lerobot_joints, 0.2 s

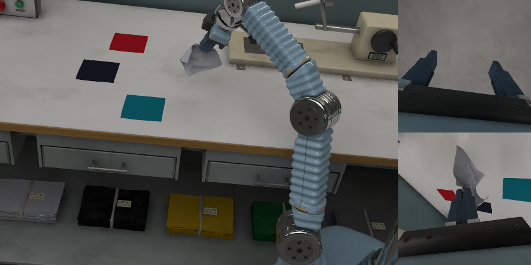R joints 50 -16 -29 56 -18 86 -40, -6 -669 1008, -8 -53 -85, 73 55 -41, 2. L joints -28 13 -4 59 -19 115 17, 424 202 956, 0 0 -100, 0 100 0, 94. Torso joints 251. Camera 981 214 1768, -59 -51 -63, -72 69 11
{"right_j1.pos": 50.1, "right_j2.pos": -15.6, "right_j3.pos": -29.2, "right_j4.pos": 55.8, "right_j5.pos": -18.4, "right_j6.pos": 85.6, "right_j7.pos": -40.3, "right_grip.pos": 2, "left_j1.pos": -27.6, "left_j2.pos": 12.7, "left_j3.pos": -3.9, "left_j4.pos": 59.3, "left_j5.pos": -19.3, "left_j6.pos": 115.2, "left_j7.pos": 16.6, "left_grip.pos": 100, "t1.pos": 250.6}

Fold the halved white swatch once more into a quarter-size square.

{"right_j1.pos": 50.1, "right_j2.pos": -15.6, "right_j3.pos": -29.2, "right_j4.pos": 55.8, "right_j5.pos": -18.4, "right_j6.pos": 85.6, "right_j7.pos": -40.3, "right_grip.pos": 3, "left_j1.pos": -27.6, "left_j2.pos": 12.7, "left_j3.pos": -3.9, "left_j4.pos": 59.3, "left_j5.pos": -19.3, "left_j6.pos": 115.2, "left_j7.pos": 16.6, "left_grip.pos": 100, "t1.pos": 250.6}
